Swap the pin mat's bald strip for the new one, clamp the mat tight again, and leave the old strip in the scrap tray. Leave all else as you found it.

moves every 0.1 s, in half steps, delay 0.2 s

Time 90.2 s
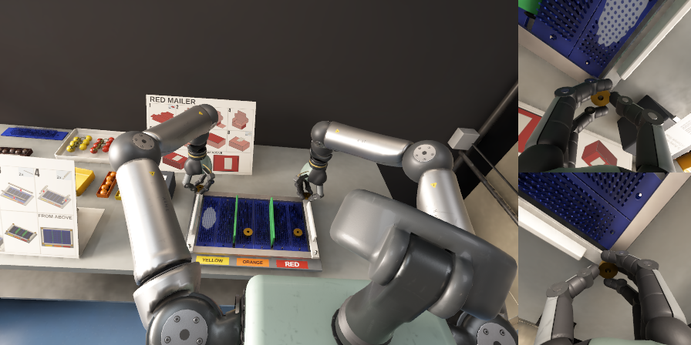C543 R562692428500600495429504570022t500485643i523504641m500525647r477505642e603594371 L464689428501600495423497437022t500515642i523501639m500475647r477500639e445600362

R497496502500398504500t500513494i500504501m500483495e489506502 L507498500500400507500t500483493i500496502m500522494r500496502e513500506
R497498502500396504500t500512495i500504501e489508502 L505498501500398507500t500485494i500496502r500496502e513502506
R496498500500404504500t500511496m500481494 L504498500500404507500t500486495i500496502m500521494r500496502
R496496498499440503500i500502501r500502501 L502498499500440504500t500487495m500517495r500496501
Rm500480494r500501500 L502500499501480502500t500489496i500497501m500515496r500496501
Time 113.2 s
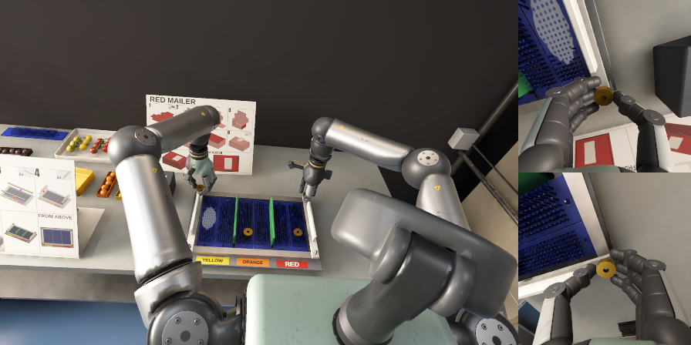C543 R561691429500600498524502597026t500479644i523517646m500523647r477515646e607601373 L465689429500600497406501535024t500520644i523486646m500478647r477485645e445596361

R504496502500400504500t500528485i500496499m500471490r500497500 L510496497500400504500t500477488i500500501r500500501e507510508
R502496503500398504500t500524488i500501502r500504504 L511496498500398504500t500480490i500497502m500525492r500497502e508504505
R502498503501396502500t500520490i500504503m500476493r500503502 L511496498500398504500t500483492i500496502m500521494r500496502e509500504
R499498503501396502500t500517493i500505503m500479494e483492499 L509498499500398504500t500485493i500495502m500519495r500495502e508502505
R498498504499398503500t500514494i500505502m500481495r500501500e489502502 L507498500502398503500t500487494i500496502r500496502e508500505
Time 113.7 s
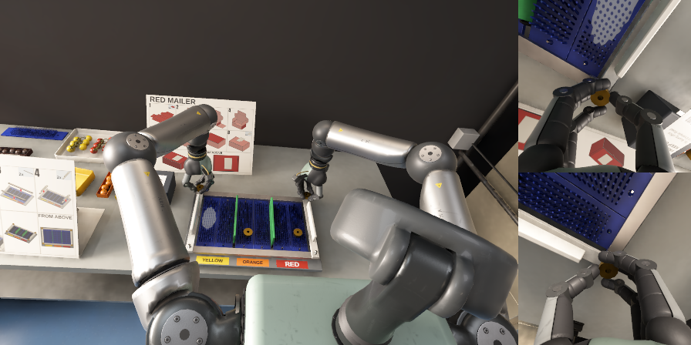C543 R562691428500600498444502583022t500485643i523501639m500525647r477500640e606595371 L464689428500600498412499453022t500514643i523499640m500475647r477498640e443599361

R498498504499398503500t500512495i500505502m500482495r500503501e490508503 L507498500501398502500t500488495i500496502m500520494r500496502e508502505
R497498502500398500500t500511496i500504501r500504501e490508503 L505498501499400503500m500519495e515500505
R498498501500406500500t500509496i500504501m500481494 L504498500499406503500m500518495
R497498499500440500500t500509497 L504498500501440502500m500517495
R498498497500478500500r500500501 L502498499500478500500i500499500r500499500
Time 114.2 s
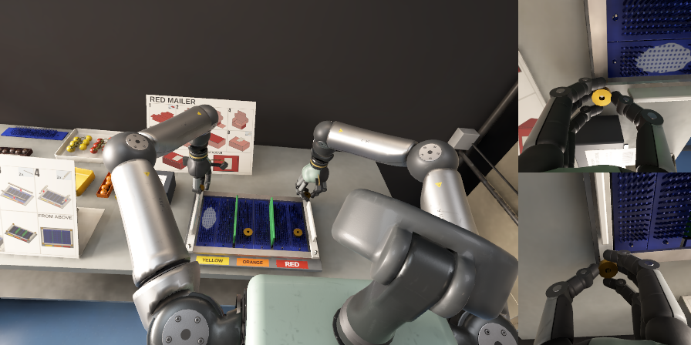C543 R563691429500600498400500490023t500484644i523508643m500525648r477504642e605593370 L465689428500600498499498400023t500517644i523493643m500477647r477492644e443599361

Rt500512495i500499500m500481494r500499499 Lt500487495m500516495
Rt500513495r500498499 Lr500499500
Rt500510496i500499500m500486496 Lt500490496m500512496
R499498498501504502500t500503499i500501500m500495499r500500501 L500498500501504502500t500497499m500504499
R498496497501506502500t500499500m500501500r500501501 L500496500500506500500t500501500m500499500
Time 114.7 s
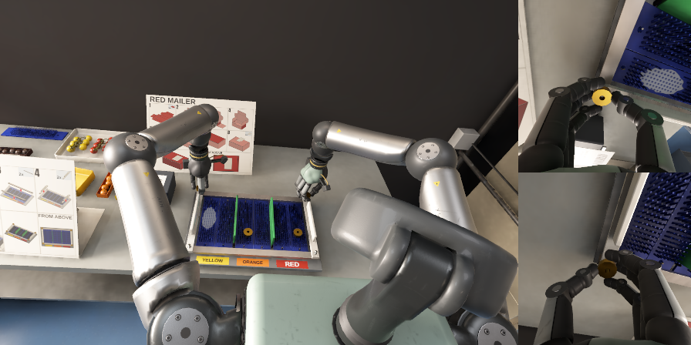C543 R562691429500600498407500464023t500483644i523509644m500524648r477504642e604592370 L466689428500600498526498403023t500517644i523491644m500477647r477490644e442600361

R498496497500508500500i500502500r500502501 L501494502500508500500i500499500e515494505
R496494498500516500500t500499500i500502500m500501500r500502500 L501494502500516500500m500499500r500499500e515492505
R495492496500536500500i500502500m500501500r500503500 L500492500500536500500t500500499i500498500m500499500r500498500
R498492497500556500500t500498499i500504500m500503499r500504500 L500490500501556497500t500501499i500496500m500497500r500496500
R500496496500578500500t500496499i500509501m500505499r500510502 L500492500501578497500t500504499i500490501m500495500r500491501
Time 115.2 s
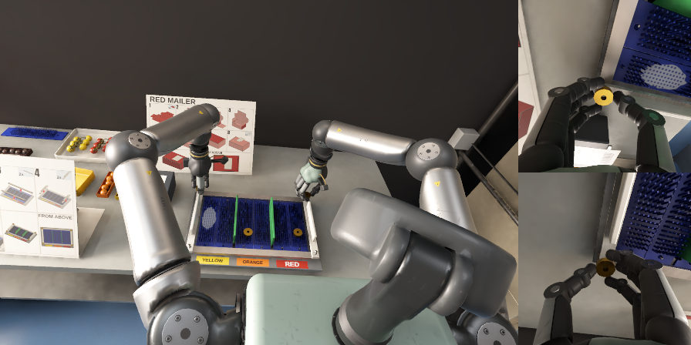C543 R562690429500600498403499474028t500479645i523511644m500525648r477506643e604592370 L466688429500600498515498401028t500521645i523491644m500476647r477490644e443599361

R501498497499594498500t500495499i500510502m500502499r500514503 L502496499501592497500t500505499i500489502m500497499r500490502e518482503
R502498499501600497500t500495500i500508502m500499500r500513503e492520507 L503500498499598498500i500490502m500500499r500491502
R502500499501602497500t500498501i500505502e490510503 L503498498499602498500t500503500m500502500r500494502
R502498496500600500500t500500501i500503501m500497500r500505501e494506501 L502498496501600497500t500501501i500496501m500503500r500496501e509498507
R502498496500600500500r500503501e494504501 L501496495501600497500t500500501m500503500e500510504
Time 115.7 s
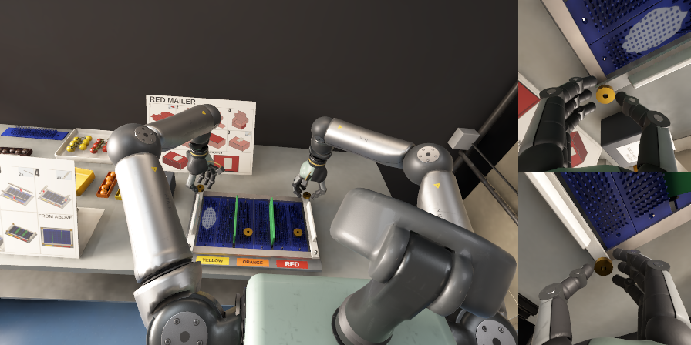C543 R561689429500600498415501553036t500473644i523521646m500527647r477520645e606597372 L465687429500600498438498421036t500526644i523479645m500473646r477479646e446594360

R502498496501602497500t500501500 L500500496499602498500
R502498499501600497500e493508504 L501498497499602498500t500499500e510504506
R502500499502600499500i500501500e495506503 L502498496501602497500e503508505
R503502498502596499500 L502502496501596497500
R502506496500574500500 L502504496499574498500
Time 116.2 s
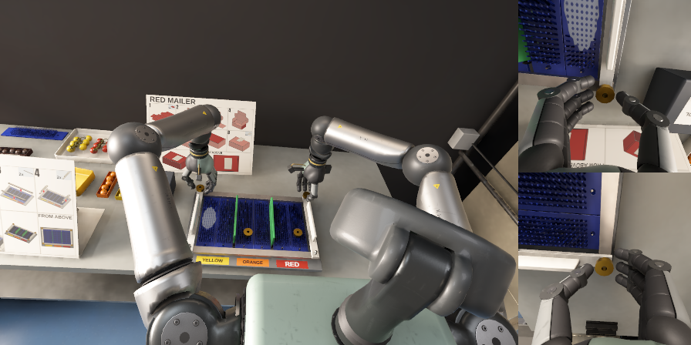C543 R561689429500600498485502599034t500474645i523523646m500525647r477524646e606598372 L465687429500600498400500496034t500527645i523476646m500475647r477476646e446593360

R503508498500548500500 L502506496499548498500e505512509
R503506498500522500500 L501504497500522500500
R501500497500506500500
hold
hold
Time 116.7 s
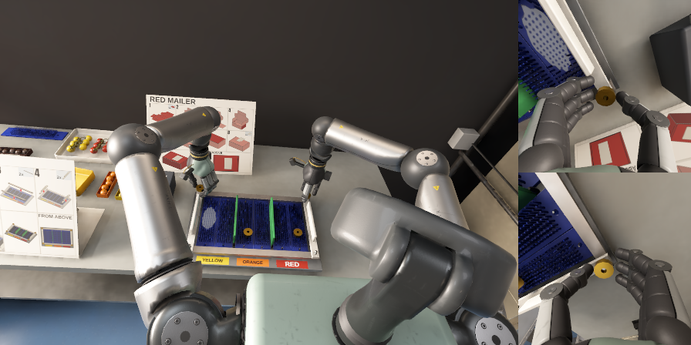C543 R562691429500600498542502591033t500474645i523524646m500525647r477524646e607601373 L466689429500600498415501553033t500526645i523476646m500475647r477476646e446594360

hold
hold
R502500496500496500500t500504500i500497500m500496500r500497500 L501498497500496500500t500497500i500502500m500503500r500503500
R501500495500492500500t500505500i500495500m500494500r500495500 L501498497500492500500t500495500i500504500m500505500r500504500
R501498495500492500500t500505500 L499498498500490500500r500504500
R501498495501490502500t500505500i500495500m500494500r500495500 L499498498500490500500t500495500i500504500m500505500r500504500
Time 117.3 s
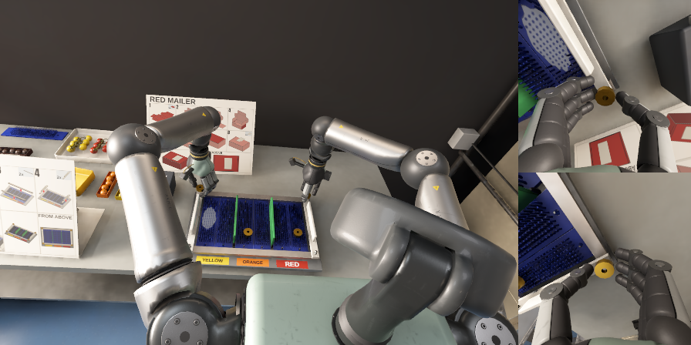C543 R561691429500600498541502591032t500474645i523524646m500524647r477523647e607601373 L465689429500600498414501551032t500526645i523477646m500476647r477476646e446594360

R500498496501486502500t500501500i500496500m500499499r500496500 L499498498500486500500t500501500i500504500m500501500r500504500
R501498495500476500500t500507497i500497499m500494498r500497499 L499498498501476502500r500504501
R501498495500456500500t500521490i500491496m500486495r500491496e489488497 L499498498501456502500t500493498m500505499r500502500
R501498495500434500500t500532482i500485493m500479492r500485493 L501498497501434502500t500478491i500508497m500513496r500508496
R502496496501412502500t500531483i500486494m500477491r500486494 L500498496501412502500t500467483i500514494m500520492r500515493
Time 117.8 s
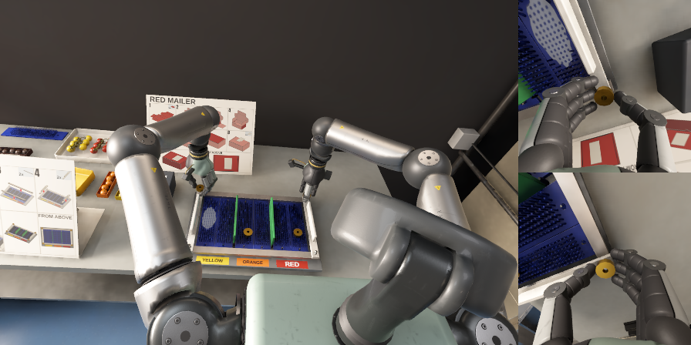C543 R561691429500600498529502596025t500479645i523517646m500522647r477517646e607601373 L465689429500600498408501539028t500523645i523482646m500478647r477482647e445595361

R504496500501396502500t500528485m500472489r500490496e489478493 L501496495499396503500t500465480i500516493m500524490r500516493
R504494502501392502500t500525487i500496499r500496499 L504494495499392503500t500470483i500510496m500526490r500510496e503510505
R502494503501386502500t500522489i500500501r500500501 L510494497502388503500t500474486i500505499m500530489r500505499e505502504
R500494504501386502500t500519491i500502502m500473490r500502502 L511494498502386503500t500480490i500500501m500530489r500500501e507498503
R498494504501386502500t500516493i500504502m500478493r500504502e490498499 L510496501504388502500t500484493i500497502m500526491r500497502e505504504
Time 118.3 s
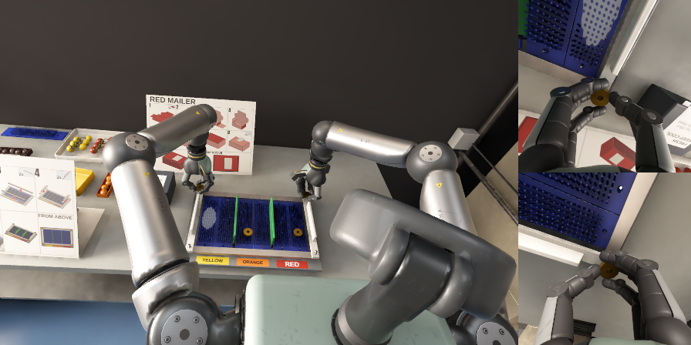C543 R562691428501600498457502590021t500486642i523502640m500525648r477502640e606594371 L464689428500600498406499466022t500514642i523496640m500475647r477497640e442599360

R498494504501388502500t500514494i500504502m500479493r500504502 L508496502504390502500t500487495i500495502m500523493r500495502e505502504
R499496503501386502500t500511496i500505502m500480494r500505502e494502501 L507496503503386501500t500489496i500495503m500521494r500495503e505502504
R497498502500386500500t500510497m500477493 L505496504503388501500t500491496i500495502m500519494r500495502e508500505
R497498499500394500500i500503501r500503501e491502501 L502496503501394502500t500492497i500495502m500518495r500495502
R497492499500436500500t500510496i500502501m500479493 L501492502501436502500t500493497i500496501m500516495r500495501
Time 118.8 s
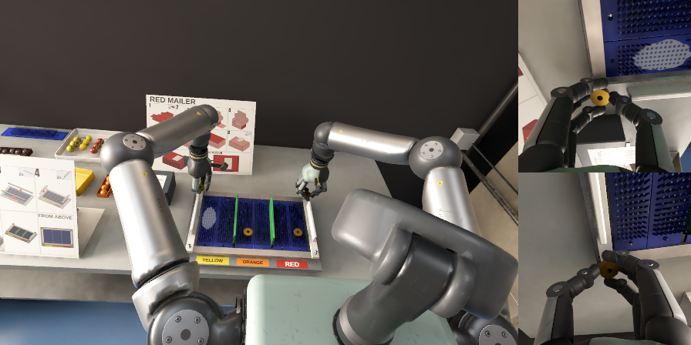C543 R563690429500600500400500494022t500485643i523506642m500525648r477505642e605590369 L465688428500600499495499400022t500514643i523495642m500475648r477495642e441599360

R499490498t500512496i500501501e499508503 L500490500i500497501m500518494r500496501
R501490497t500510496i500501501m500484495r500501501 L499490498r500498501
R502496496500500500500t500509497i500501501r500501501 L501492497502500499500t500487496i500501500m500519494r500501500
Rt500508497m500485495r500502501 Lt500485494i500503499m500520493r500503499
R501498497t500507498i500502501 Lt500484494r500504499
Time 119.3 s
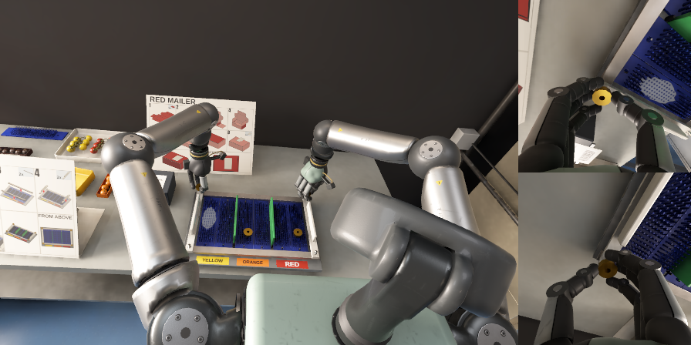C543 R562689429500600500416500446022t500483644i523509644m500523648r477508643e604590369 L466687428500600499544499410023t500517644i523490644m500477648r477490644e441600360

Rt500506498m500486496r500502501 L501494497t500486495i500501500r500502500
R501494497t500505498i500502500r500502501 L501480497t500488495m500518494
R501486497t500505498i500502500m500487496e501506502 L502462499t500490496i500498500m500516495r500499500e515478502
R502478496r500502500e502506503 L505450497500506500500t500492498i500498501m500515496r500498501e522464498
R504476495t500507498m500485495r500501500e500502500 L511448496500518500500t500494498i500497501r500497501e524460497
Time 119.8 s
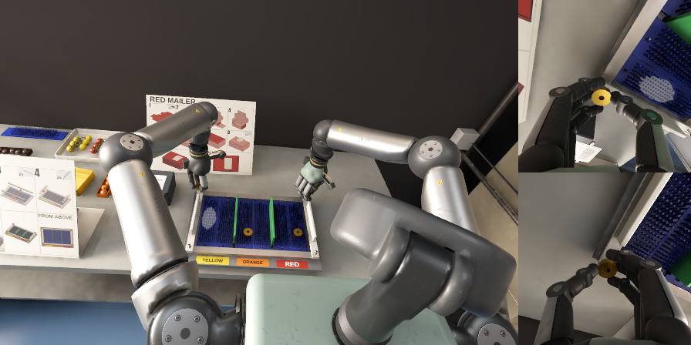C543 R562689429500600500416500446023t500483645i523511645m500523648r477510645e604590369 L466686428500600500544500410023t500516644i523492644m500476648r477492644e441599360

R502472496t500509497i500499500m500484495r500499500 L523464491500542500500e523470500
R500472496500498500500t500511496i500498499m500483494r500498499 L531482489500568500500t500495498i500498501m500514496r500497501e522478501
R495478491500492500500i500497499r500497499 L537494485500586500500i500498501m500513496e522480501
R494486485500488500500t500512496 L542496484500592500500t500495499m500514496e523480503
R490492480500484500500t500511496i500499500m500483495r500499500 L542496484500594500500t500494498m500515495e521486504
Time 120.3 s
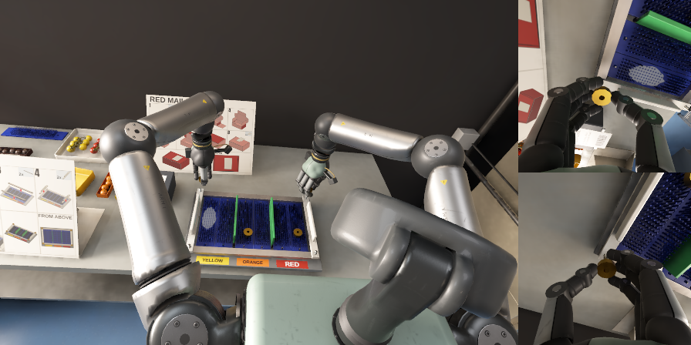C543 R562683429500600500416500446023t500482645i523512645m500522648r477511645e605588368 L469676427500600500522500403023t500517645i523489645m500476648r477490645e445589358

R487496478500478500500 L542496484500596500500
R484498473500474500500t500509497i500501501m500486496r500501501 L542498484499596498500
R482498469500470500500t500508497 L543498486499596498500
R479498466500468500500t500507498i500501501 L542498484499594498500
R477498465500466500500t500506498i500501500m500487496r500501500 L544498483499596498500
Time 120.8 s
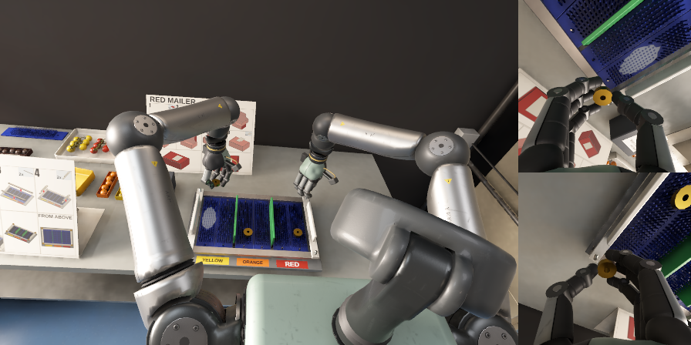C543 R558680424500600500427500431023t500482645i523510644m500522648r477509644e605585367 L481675423500600500431500428024t500519645i523487645m500478648r477488645e449584357

R477498465500466500500i500501500r500502500 L542498484502594499500e516498507
R479498468500468500500t500505498i500502500 L542496484502594499500e516500507
R481500472498474501500m500488496 L540498485499596498500e518504510
R483502475498478501500t500506498i500501500m500485495 L542498484499598498500e522500510
R489506481500482500500t500510497i500499500m500485495r500499500 L542498484500594500500e525494506
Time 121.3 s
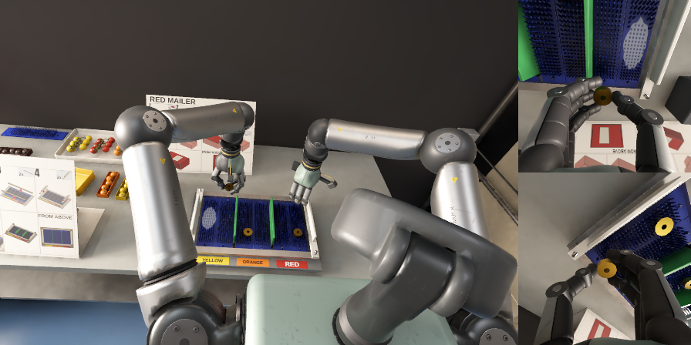C543 R552680415500600500452500412023t500482645i523512645m500522648r477511645e605582365 L492675420500600500400500509024t500519645i523487645m500478648r477488645e453581358

R494512485500486500500t500512496i500497499m500484495r500497499 L542498484500594500500e523498507
R497516490501492502500t500513495 L543496486499596498500e526496508
R499520494501496502500m500483494 L542498484499594498500e524500509
R501520497t500510496m500485495 L537504485500586500500e520506509
R501518497t500509497i500501500r500501500 L531514489500572500500e520506509
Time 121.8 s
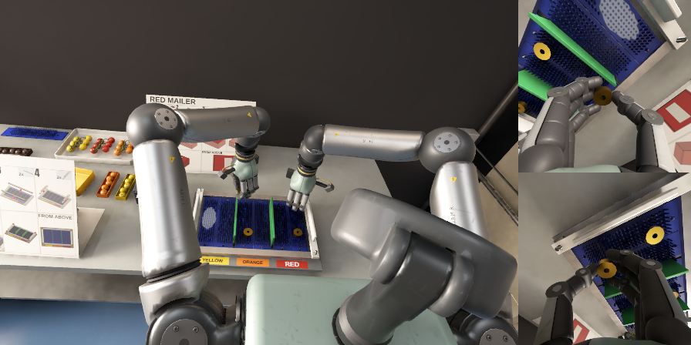C543 R549683411500600500466500406023t500482645i523511645m500522648r477510644e604581365 L503675416500600499447501585024t500519645i523487645m500478647r477488645e459580359

R501516497t500508498m500486496 L519526493502544499500
R501518497m500485496 L509538495502518499500
R502520499m500484495 L501542495
R500518500 L501540497
R501514497t500507498i500501501m500487496r500501501 L499536498500500500500e500532516
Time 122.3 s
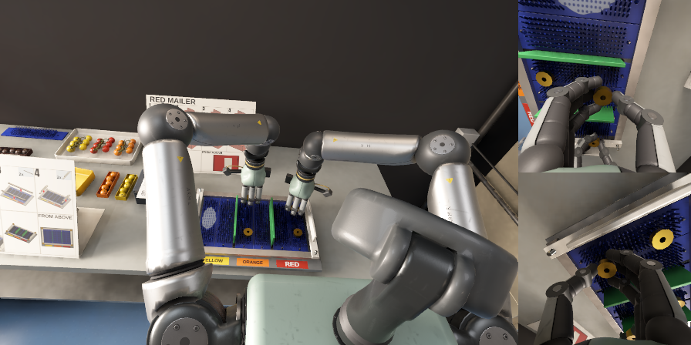C543 R549689411499600500467500406023t500482645i523511644m500522648r477510644e604585367 L510681414500600500499500600024t500519645i523487645m500478647r477488645e462582361

R501508497 L499530498e496536516
R501502497t500506498m500488496 L501516497e497526511
Rt500505498i500501500r500501500 L501504497
Ri500501500m500489497r500502500
Rt500505498i500502500m500490497 Lt500492498
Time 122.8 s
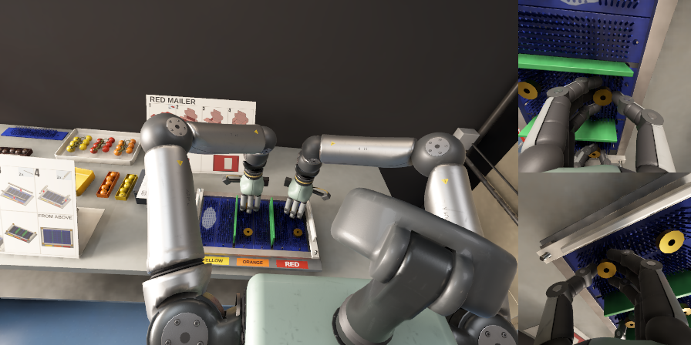C543 R548693411499600500467500406023t500481645i523512645m500522648r477511645e604587368 L510691414500600500499500600024t500519645i523487645m500478647r477488645e461589365

Rt500504499i500501501m500492498 Lt500494498m500510497
Rt500501499i500499500m500497499r500499500 Lt500498499m500504499
R502498499500502500500t500499500i500499500m500501500r500499500 L501498497500498500500t500501500m500499500
R502500499500504500500i500500499 Li500499500r500499500
R501498497i500501500m500501500r500501500 L501496497500498500500t500501500i500498500m500499500r500498500
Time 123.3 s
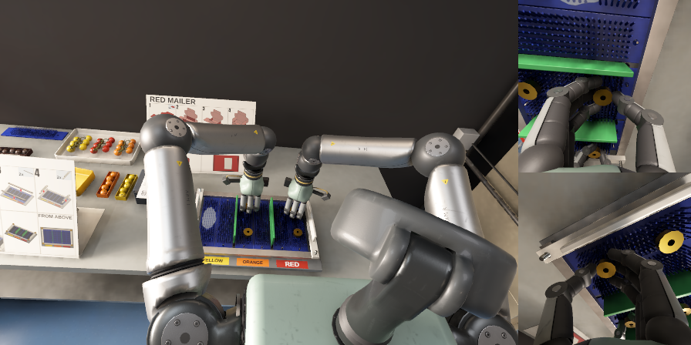C543 R549693411499600500466500406025t500480646i523513646m500522648r477513645e604587368 L510691414500600500499500600025t500519645i523487645m500477648r477488645e461589365

R501486497500500500500t500499500i500502500m500501500r500502500 L501482497500500500500t500501500i500498500
R501472497500496500500t500497500i500504500m500504500r500504500 L501466497t500503500i500496500m500497500r500496500
R500454496t500494500i500508501m500505500r500509501 L494448494500496500500t500505500i500492501m500495500r500491501
R502442492500502500500t500495499i500508501m500503499r500509501 L487442489500488500500i500492501m500497499r500491501
R508446486500518500500t500497499m500500499r500507501 L469458479498468501500i500493501m500500499r500493501
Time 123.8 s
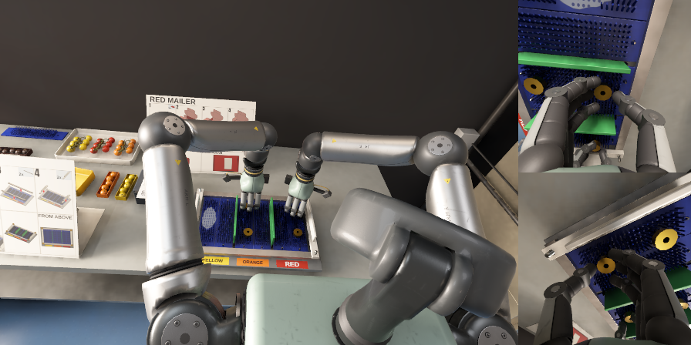C543 R549689411500600500466500406030t500478646i523516645m500525648r477515645e604585367 L510686414500600500498500600030t500522645i523484645m500475648r477485645e460588364

R514462477500534500500i500504500m500498499e517482490 L450478471498448501500m500503499
R520478467498550501500m500497500e531492493 L434492463497432499500r500498500
R526490459497566502500i500502500m500498500r500501500e547504497 L419498455497418499500m500503500
R528496453497572502500r500501500 L416500450497414499500r500499500
R530498452498574504500 L416498450497412499500e417518451
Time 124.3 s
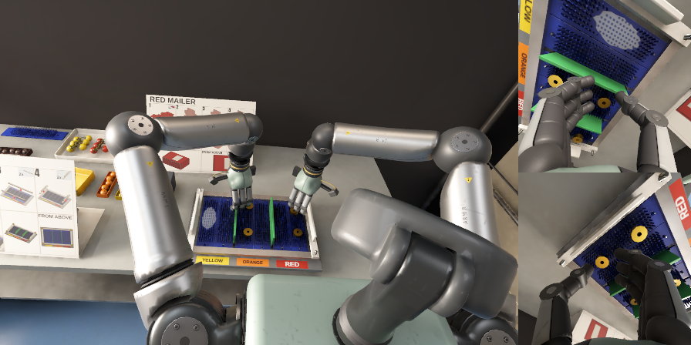C543 R552678405499600499439499421033t500474645i523523646m500525647r477523646e610579363 L497678406501600499454502589033t500525645i523477647m500475647r477477646e448585357

R530500452499574503500 L416500450497412499500e425512445
R529502455499570503500 L422500451497418499500e436504440
R525502460498562504500 L432500457499428498500e446508444
R520504467497548502500 L446498467500442500500
R514508480498532501500 L461498477498458501500
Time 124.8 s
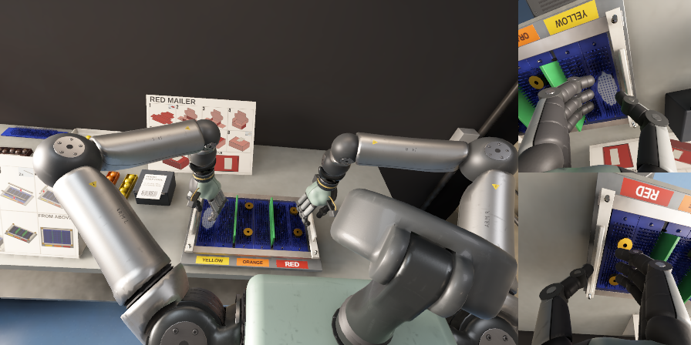C543 R559678394496600500404496472033t500474645i523524646m500525647r477524646e626583362 L476678395504600499406504534032t500525645i523477647m500476647r477477646e425589342

R510510489500518500500 L476500484498474501500
R506506494500508500500 L490500492500488500500
L498498497500496500500
hold
hold
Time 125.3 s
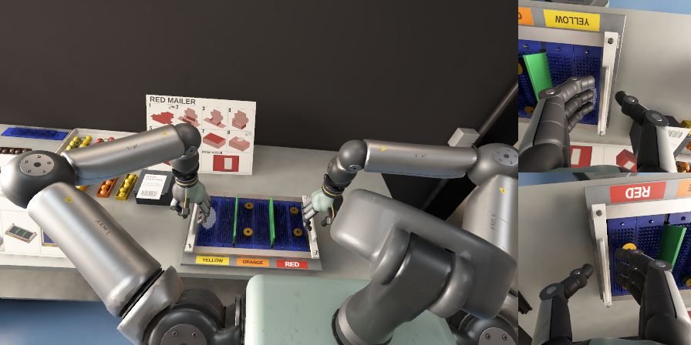C543 R562680389495600500400495499033t500474645i523524646m500525647r477524646e632586361 L466679389505600500400505499032t500525645i523477647m500476647r477477646e416592333

R501510497t500501500i500499500m500498499r500499500 L502508499t500497500i500502500m500502500r500501500
R502522499t500504500i500496500m500494499r500496500 L502520499t500494500i500505500m500505500r500504500
R502534499m500495500 L502532499m500505500
R502538499t500504500i500496500m500496500r500496500 L502536499i500504500m500504500r500504500
R503532498t500501500i500501500m500501500r500500501 L501532497t500493497i500503499m500504499
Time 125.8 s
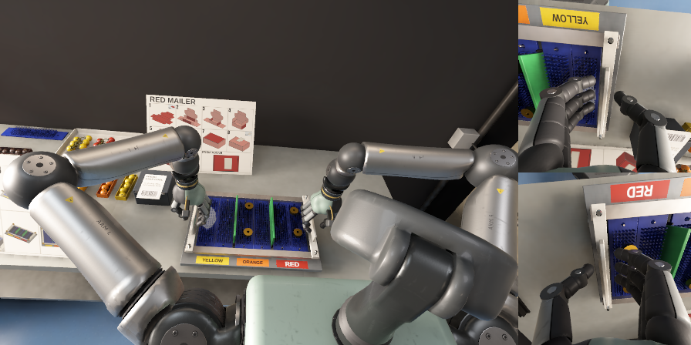C543 R562683389495600500400495499028t500476645i523522646m500521646r477522646e632587362 L466682389505600500400505498026t500522645i523479647m500479647r477478646e416593334

R502522499t500509497i500496499m500496499r500495499 L501520497t500499500i500501500m500501500
R501512497t500501500i500500501m500499500r500499500 L501510497
Rt500503499i500499500r500497499 Lt500502501
Rt500513496i500494498m500493498r500492498
Rt500498501i500500501m500501500r500501500
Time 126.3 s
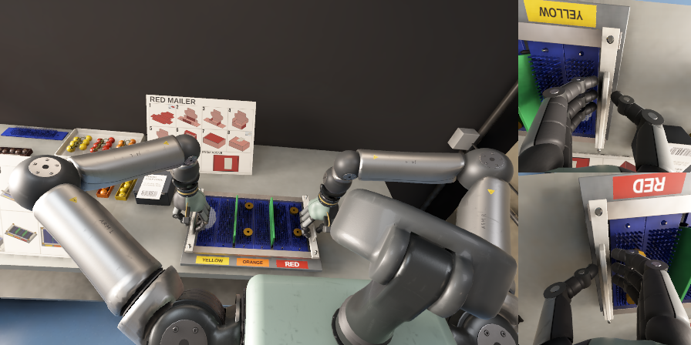C543 R562690390495600500400495499019t500481644i523519646m500518646r477518646e632591364 L465688389505600500400505499019t500519645i523482646m500482647r477481646e416596335

Rt500506498i500496499m500496499r500497499 Lt500498500i500501500m500502500r500501500
Rt500494502i500501501m500500501r500501501 Lt500495500i500505500m500505500r500504500
Rt500496502i500496500m500498501r500498501 Lm500505500
Ri500497501m500498501r500498501 Lt500495500i500505500m500505500r500504500
Ri500496501m500496501r500496501 Lt500495500i500505500m500505500r500504500
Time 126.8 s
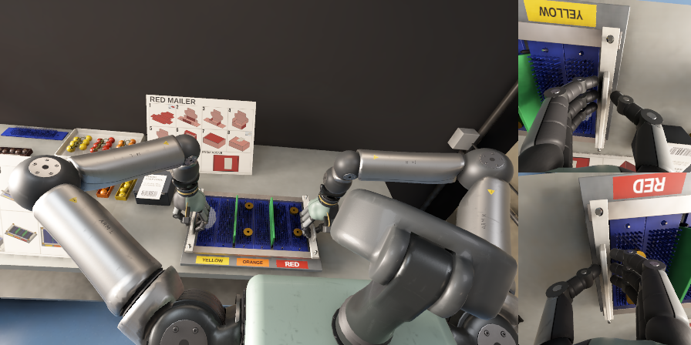C543 R562690389495600500400495499013t500484643i523517646m500515646r477515646e632592364 L465688390505600500400505499015t500517645i523484647m500484647r477483646e416596335

Ri500496500m500496500r500495500 Lt500495500i500505500m500505500r500504500
Ri500495500m500495500r500495500 Lt500495500i500505500m500506500r500504500
Ri500495500m500495500r500494500 Lt500500499i500501500m500501500r500504501
Ri500495500m500495500r500495500 Lt500500499r500504500
Ri500495500m500495500r500500499 Lt500493497i500504498m500505498r500502499
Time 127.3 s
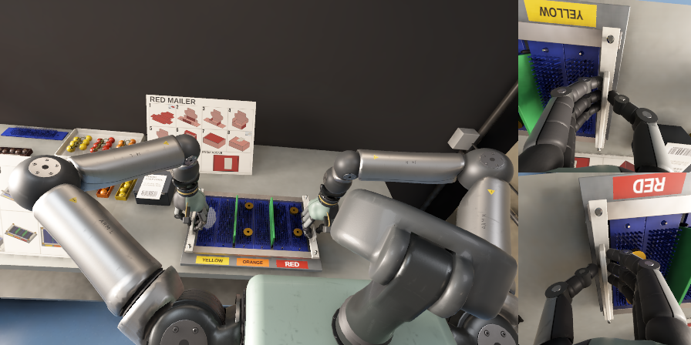C543 R562690389495600500400495499012t500481645i523512647m500511647r477510647e632592364 L466688390505600500400505499005t500512645i523489647m500489647r477488646e416596335

Rt500506498i500497498m500497498r500496498 Lt500479490i500511495m500512495r500508496
Rt500518492i500491495m500491495r500490495 Lt500469482i500517493m500518492r500514493
Rt500529485i500486492m500485492r500484493 Lt500467478i500519491m500520490r500517491
Rt500530483i500484492m500484492r500483492 Lt500468479
R503496498i500484492m500483492r500482491 L503496498i500519491
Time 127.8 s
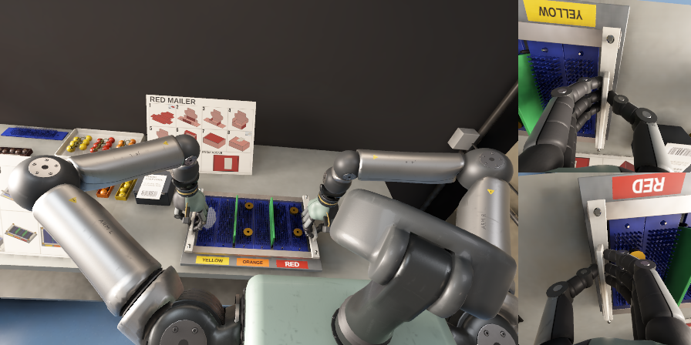C543 R562690390495600500400495499003t500485643i523506645m500506646r477506646e631592364 L465688389505600500400505498002t500510644i523491646m500490647r477490646e416596335

R503486498e498488497 L503484498t500469480
R503472498e498480492 L502472499
R502462496 L501462497
R504458495 L502458496
R502460496 L503460498e507478496
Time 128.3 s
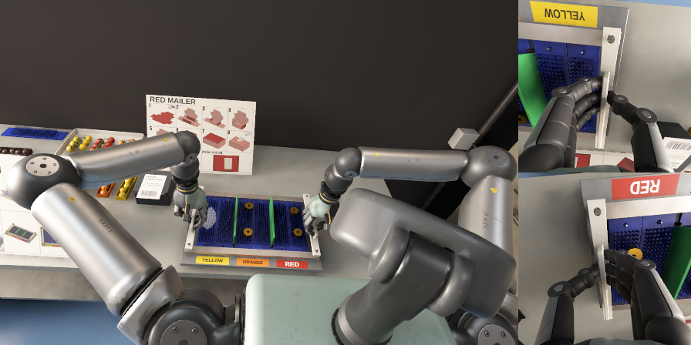C543 R562686390495600500400495499002t500487643i523506645m500506646r477506646e632589363 L465685390505600500400505499002t500510644i523491646m500491647r477490646e416595335

R501468497 L502468499
R502480499 L502480499
hold
hold
hold
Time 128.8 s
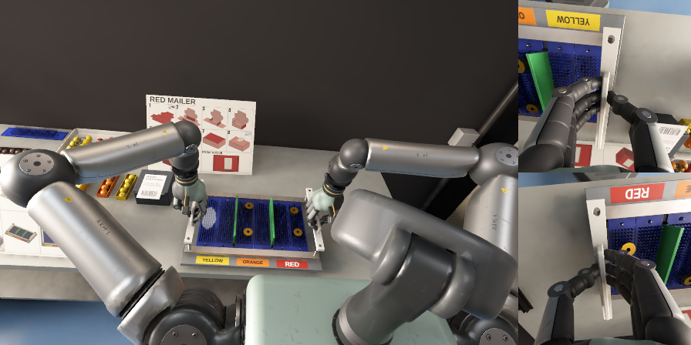C543 R562679389495600500400495499002t500487643i523506645m500506646r477506646e632585361 L466677389505600500400505499002t500510644i523491646m500491647r477490646e417591333

R502490496 L512492497
R507482496 L528486497
R521482497 L557488498
R537488499 L580494501
R554492500 L596498501e553480550
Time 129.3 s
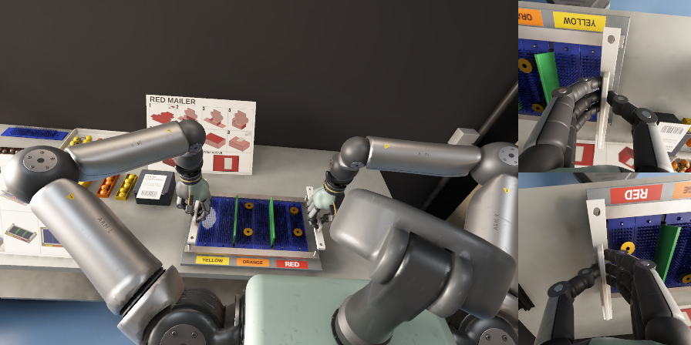C543 R563676389495600500400495499002t500487643i523506645m500506646r477506646e633584360 L470676389505600500400505498002t500510644i523491646m500491647r477490646e418590334

R564496499 L602498499e559480551
R570498496 L604496498e564486553
R570500496 L601496498e567488551
R571498497e545498466 L601498498e573490547
R571498497e539486460 L600498501e576494545
